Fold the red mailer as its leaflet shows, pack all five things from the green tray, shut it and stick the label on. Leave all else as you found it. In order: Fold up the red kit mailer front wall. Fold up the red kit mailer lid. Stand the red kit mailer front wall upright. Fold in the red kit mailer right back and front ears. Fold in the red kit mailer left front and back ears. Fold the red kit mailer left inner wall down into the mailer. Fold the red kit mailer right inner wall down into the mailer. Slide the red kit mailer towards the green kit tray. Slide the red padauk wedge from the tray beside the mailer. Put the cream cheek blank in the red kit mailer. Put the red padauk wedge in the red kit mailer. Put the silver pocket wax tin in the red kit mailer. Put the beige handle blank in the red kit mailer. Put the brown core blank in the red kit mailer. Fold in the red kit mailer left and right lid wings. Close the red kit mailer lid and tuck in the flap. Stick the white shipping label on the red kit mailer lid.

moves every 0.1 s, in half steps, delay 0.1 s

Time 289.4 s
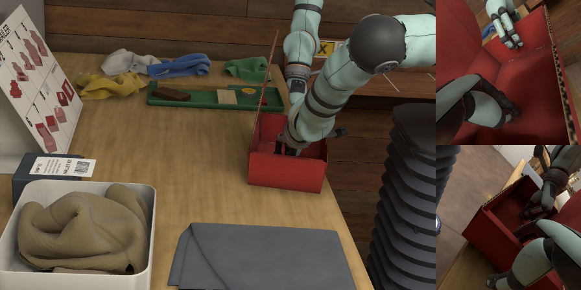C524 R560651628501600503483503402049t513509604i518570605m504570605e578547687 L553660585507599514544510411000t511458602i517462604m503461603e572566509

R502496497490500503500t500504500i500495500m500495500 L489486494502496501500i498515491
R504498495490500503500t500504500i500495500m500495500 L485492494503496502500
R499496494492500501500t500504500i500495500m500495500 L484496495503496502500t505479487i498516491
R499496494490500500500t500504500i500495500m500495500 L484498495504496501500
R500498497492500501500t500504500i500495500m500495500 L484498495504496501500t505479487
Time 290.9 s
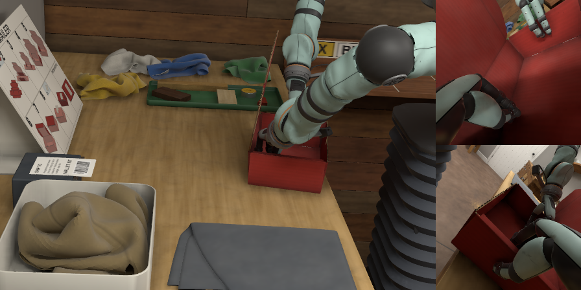C524 R559650626499599489483489402009t513526604i518547606m504548605e582554696 L542657583501598522550518416000t511458602i517462604m503461603e574570504

Rt501511497i499491497m500497498
R502498501t502522492i499483493m500494496
R499498502t503530485i498479489m501491493 L500498500500498500500
R494500501500498500500t504529486 L496498499
R488500499500496500500t505529486i501479490m500490495 L491496498500496500500
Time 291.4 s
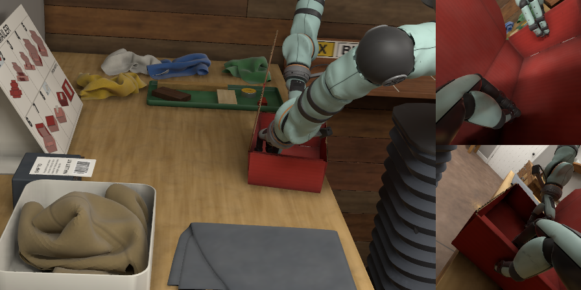C524 R559650626499599489483489402004t512528604i514544605m503546605e582554696 L541657583501598522551518416000t511458602i517462604m503461603e574570504

R480498497500496500500 L488496496500494500500
R475498496500494500500t503528486 L484498495500494500500
R470498497499492502500 L482498494500492500500
R468498499500492503500 L482496494500492500500
R470500497502492501500 L484496495500492500500
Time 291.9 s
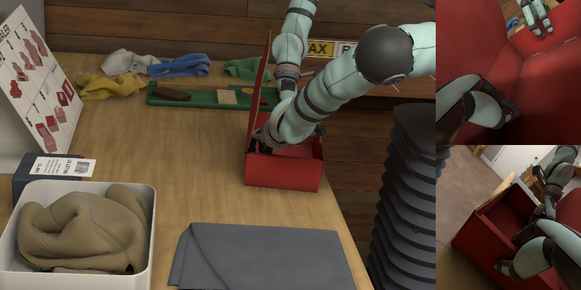C524 R553650625500599489488489401004t513528604i518544606m501545605e579554692 L537657582501598522556518419000t511458602i517462604m503461603e574570504

R471500498500492500500 L485498494500492500500
R473498500500492500500 L485498494502492501500
R478498499500494500500 L486496495500494503500
R483498500 L491496496499494502500
R490500500500498500500 L496496499
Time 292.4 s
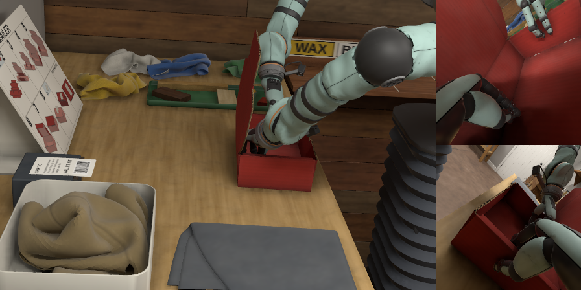C524 R545650625501599489495489401004t513528604i518544606m501545605e576554686 L533657580499597522561519423000t511458602i517462604m503461603e574570504

hold
R502498501500500503500
hold
hold
B502497501
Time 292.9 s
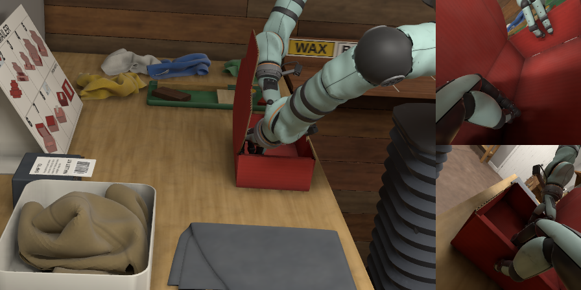C524 R544650625500599489497489401004t513528604i518544606m501545605e576554685 L532657580498598522562518424000t511458602i517462604m503461603e574570505

B509490502
B519481505
R495502506 B529471507
B536464509
B540460510
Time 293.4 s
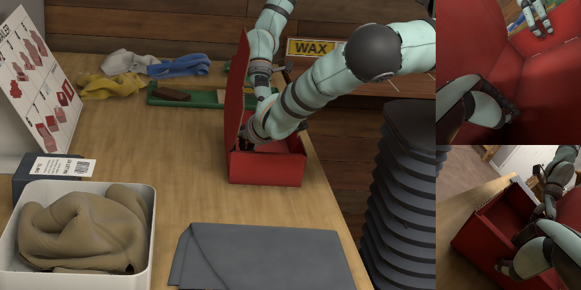C524 R539650629500599490498490401004t513528604i518544606m501545605e567555692 L527657584497597523563519425000t511458602i517462604m503461603e567570512

B541458511
Rt503529486i497479488m503489494 B540460511
B536464509
B529471507
Rm499491495 L504496495 B520480505
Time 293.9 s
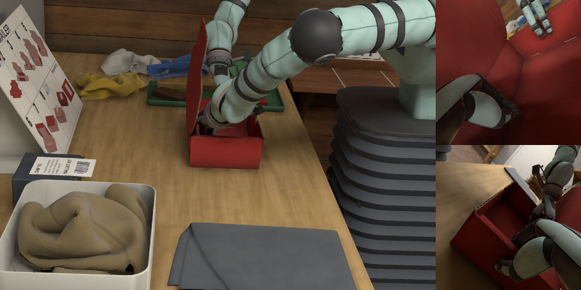C524 R513650648501599489502489401004t513529604i518544606m505545605e542554710 L503657603497598522566518427000t511458602i517462604m503461603e549570529

B510489503
hold
hold
hold
hold
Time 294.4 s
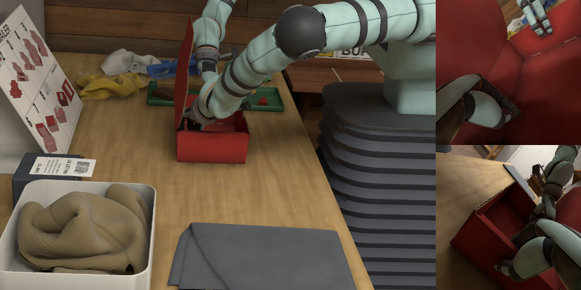C524 R507650652501599489503489401004t513528604i518544606m504545605e535554715 L498657607497598522567518428000t511458602i517462604m503461603e545570534

hold
hold
hold
hold
R504478501500502500500t502520492i498486493m500494497 L506484499t505480489i498515492m501506497
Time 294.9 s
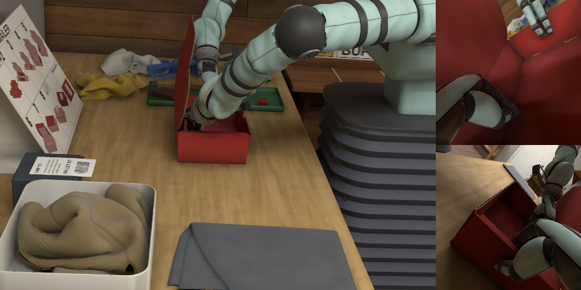C524 R507650652501599489503489401004t513529604i518544606m504545605e535554714 L498657607497598522567518428000t511458602i517462604m503461603e545570534

R506458502500506500500t500505499i499497499m500498500 L510470500t503492495i499502498m500499499
R508444506500512500500t500499500i500501500m500501500 L516458502t502513502i501487502m500485503
R512438511501516498500t500499500i500501500 L518450503t502521503i501478502m501479503
R517446518501524498500t500498500i500501500m500501499 L519446504t502523503i501482501m501483502
R521460526501532498500i500502499m500502499 L519446502t501517502i500487500m501490500
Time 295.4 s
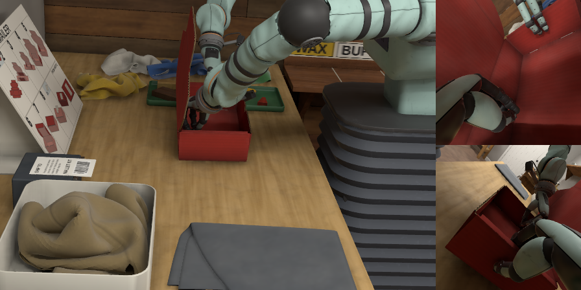C524 R508641653500599490496490401007t513527604i518546606m504548606e539544718 L500651607496598522567519428000t511460601i518457604m502454604e546563532

R523476530501534498500t500494499i500509499m500507499 L518448499504496498500
R523488532502534497500t501488499i500514499m500513499 L518450493510492497500
R522494531502534497500t500487500i499516500m499516499 L518454483512490497500
R523496530501536498500t500493500m499510500 L519460474515486496500
R524496531501536498500 L519468472516484495500
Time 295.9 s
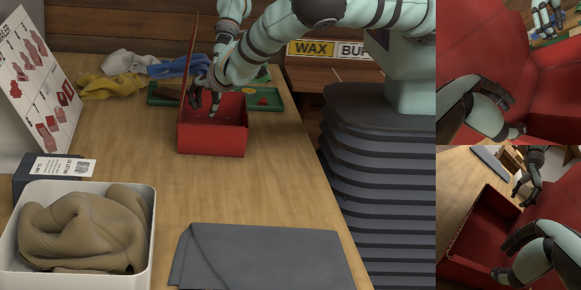C524 R514634662499600491463492407032t513516604i518559605m504561605e547539729 L505636605497596527571522433030t512482605i518439605m503440605e550554526

R524496531501534498500 L516474472516484495500
R524498531501534498500 L512478474518484496500
R524500531502534497500 L511480476518484496500
R524500528502534497500 L510482473518486496500
R524500528501534498500 L512484471518486496500
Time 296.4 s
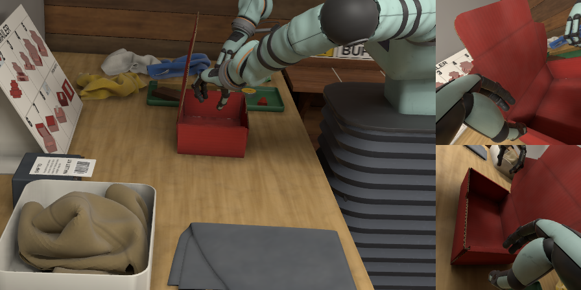C524 R520634671498600493434493425039t513514604i518564605m503565605e557543740 L509629599495591541581528449030t512482605i518439605m503440605e561559513

R527500528503534500500 L513484472518484496500
R527502528503536500500 L514482475518484496500
R530508527501536498500 L514482475518484496500
R532510527502534497500 L512484474518484496500
R529512524502532497500e500506503 L512484474518484496500
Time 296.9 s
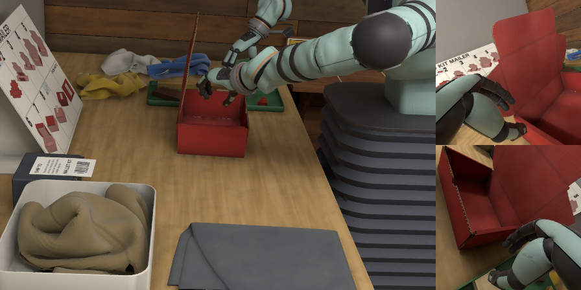C524 R527635678497600495415495448039t513514604i518565605m503565605e564548748 L511625593492584554588531465030t512482605i518439605m503440605e573565504

R524510518501526498500e468468469 L511484476515484496500
R513504510502514501500e462456461 L506488485510490497500
hold
R502498501
hold
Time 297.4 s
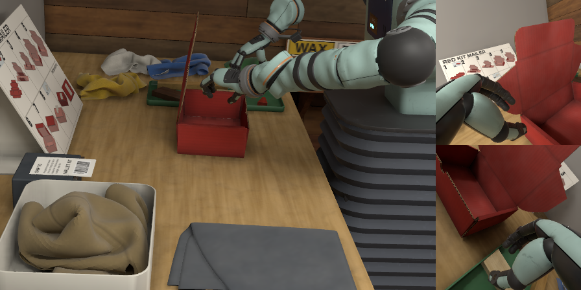C524 R532638683497600497405497468039t513514604i518565605m503565605e561544744 L513622587488577563593531480030t512482605i518439605m503440605e581569500

hold
hold
L503498502
L503498502
hold
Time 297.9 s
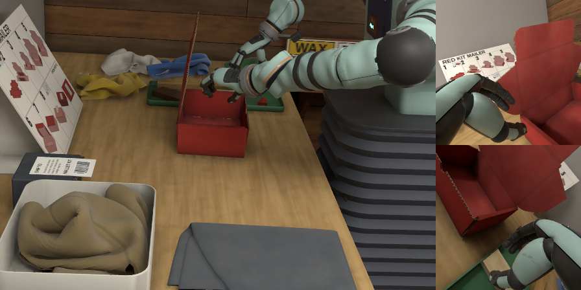C524 R532638683498600497405497468039t513514604i518565605m503565605e561544744 L513621588488577562593532480030t512482605i518439605m503440605e581569500

R502498501
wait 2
L502498501
R502500501e490496493 L502500501e498500503
Re486492489 Le499498504
R501498498e486490489 Le501496506
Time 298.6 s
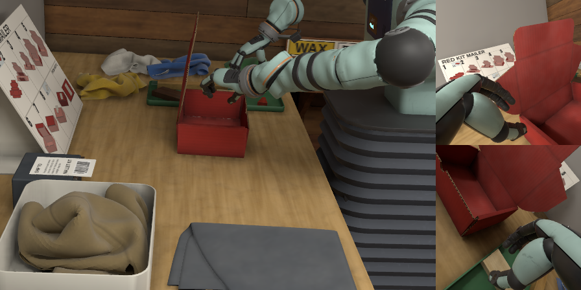C524 R532638683498600497405497468039t513514604i518565605m503565605e560543744 L513622588488577563593531480030t512482605i518439605m503440605e581569500

Re486492489 Le501498506
Re487490488 Le502498507
Re488490489 Le504496508
R502498501e490492490 Le504496508
Re492492491 L503498500e504496508
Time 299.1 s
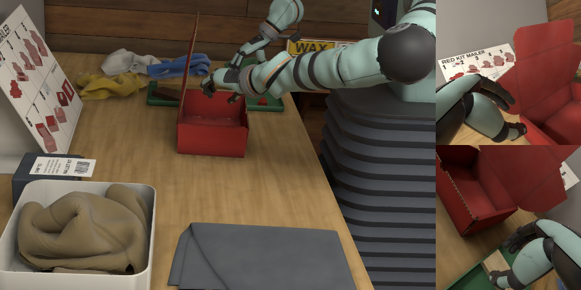C524 R532638683498600497405497468039t513514604i518565605m503565605e557541741 L513621588488577563593532479030t512482605i518439605m503440605e582568502

R503496500 L503498500
hold
R502498501
hold
hold
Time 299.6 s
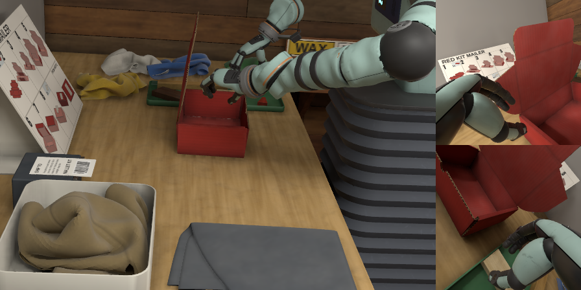C524 R532638683498600497405497468039t513514604i518565605m503565605e556540740 L513622588488577563593532479030t512482605i518439605m503440605e582567503

hold
R508502506500506500500 L500492497506498499500
R514508511501514498500e506518509 L495492494510494497500
R518512513501520498500e511530516 L492490491512490497500
R520514517500524500500e516538519 L493488490514488498500
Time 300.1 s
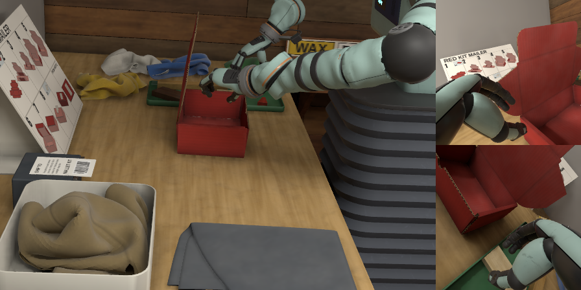C524 R534639684498600498404498473039t513514604i518565605m503565605e557542741 L512621587487575565593531483030t512482605i518439605m503440605e583568502

R523518520500526500500e517542520 L493488490515486496500
R524518521501526498500e518542519 L491488488515486496500
R522516521501526498500e520538517 L488488489517488498500
R522518521501524498500 L488492489518488496500
R523516520501524498500 L490488487515486496500
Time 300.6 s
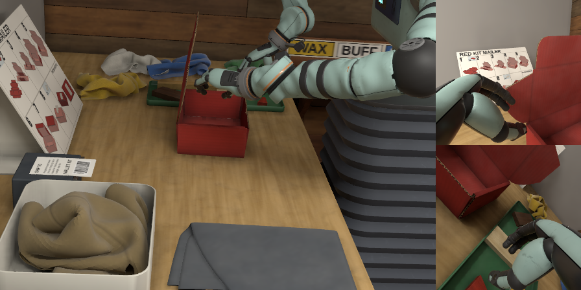C524 R539644689499600499400499497039t513514604i518565605m503565605e562553746 L509618585482565573596529498030t512482605i518439605m503440605e588574502

R521514518501524498500 L491488488515486496500
R515510514502520501500 L490488490515486496500
R511508508502514501500 L490490490515486496500
R508510506 L491490488518488496500
R506514502 L491490488518488496500
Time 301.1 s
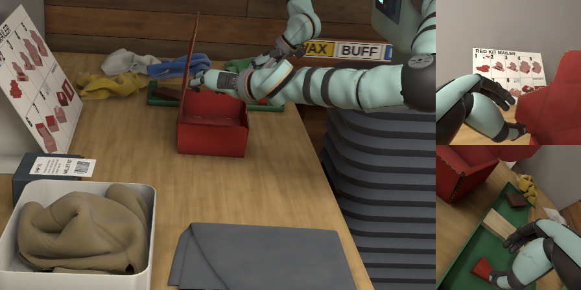C524 R544648694500600500401500516039t513514604i518565605m503565605e563559747 L506616582475555580596524514030t512482605i518439605m503440605e592580502

R506518499e508524503 L490490490515486496500
R507524500 L490488490515486496500
R509526502 L491488488515488496500
R510524503 L491488488515488496500
R509516502 L492490491512490497500
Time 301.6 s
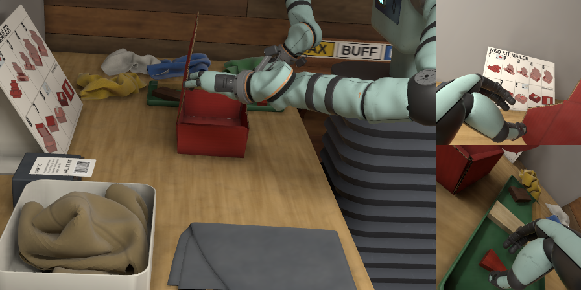C524 R545655694500600500401500517039t513514604i518565605m503565605e564565747 L502613579467544584594516529030t512482605i518439605m503440605e596586504

R504510501 L495494496508494499500
hold
L503496500500498500500
hold
hold
